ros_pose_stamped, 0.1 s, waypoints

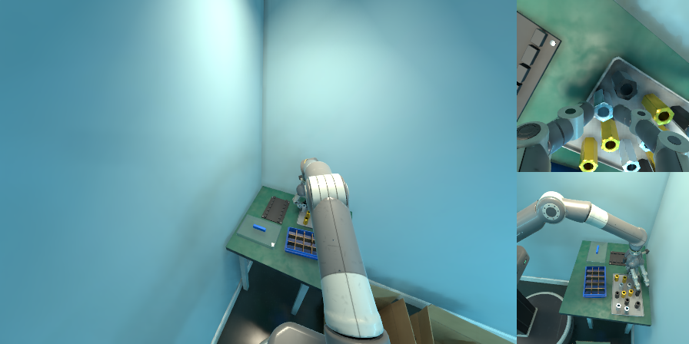R 755 146 859, 2 -5 -100, 45 -89 5, 21, tips 0 -23 176, 30 124 157, 0 22 179, -30 125 157. Base. Camera 22 184 1637, 75 25 -62, 32 -95 0
pose: {position: {x: 0.7553, y: 0.1458, z: 0.8590}, orientation: {x: 0.973, y: 0.230, z: 0.006, w: 0.026}}
gripper: {position: 0.0210}
thumb: {thumb_x: 0.0000, thumb_y: -0.0225, thumb_z: 0.1763}
index: {index_x: 0.0303, index_y: 0.1244, index_z: 0.1570}
middle: {middle_x: 0.0000, middle_y: 0.0217, middle_z: 0.1787}
ring: {ring_x: -0.0303, ring_y: 0.1246, ring_z: 0.1572}
base: {forward: 0.0000, left: 0.0000, turn_left: 0.000}

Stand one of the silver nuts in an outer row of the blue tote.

pose: {position: {x: 0.7556, y: 0.1446, z: 0.8584}, orientation: {x: 0.973, y: 0.230, z: 0.006, w: 0.026}}
gripper: {position: 0.0062}
thumb: {thumb_x: 0.0000, thumb_y: -0.0182, thumb_z: 0.1742}
index: {index_x: 0.0303, index_y: 0.1219, index_z: 0.1595}
middle: {middle_x: 0.0000, middle_y: 0.0124, middle_z: 0.1751}
ring: {ring_x: -0.0303, ring_y: 0.1230, ring_z: 0.1587}
base: {forward: -0.0001, left: 0.0000, turn_left: 0.001}
